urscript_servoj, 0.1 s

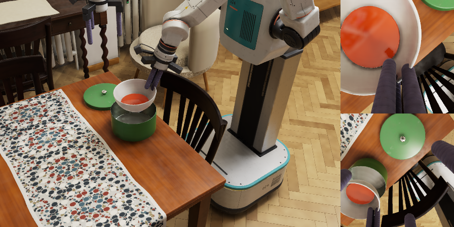R joints 145 -3 11 67 24 -93 39, 696 -146 303, 0 0 -100, 0 -100 0, 116. L joints 154 -1 20 108 2 -33 -1, 616 54 164, 28 -17 -94, -51 -86 1, 11. Torso joints 630. Camera 1237 976 937, -48 -61 -63, -81 59 4
servoj([2.5286, -0.0469, 0.1842, 1.1750, 0.4114, -1.6171, 0.6757]) # right
rq_move(0) # right
servoj([2.6854, -0.0186, 0.3427, 1.8841, 0.0397, -0.5679, -0.0109]) # left
rq_move(231) # left
set_torso([0.630])

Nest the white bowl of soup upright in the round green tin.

servoj([2.5295, -0.0467, 0.1843, 1.1762, 0.4115, -1.6164, 0.6755]) # right
servoj([2.6869, -0.0309, 0.3499, 1.8806, 0.0413, -0.5558, -0.0049]) # left
rq_move(254) # left
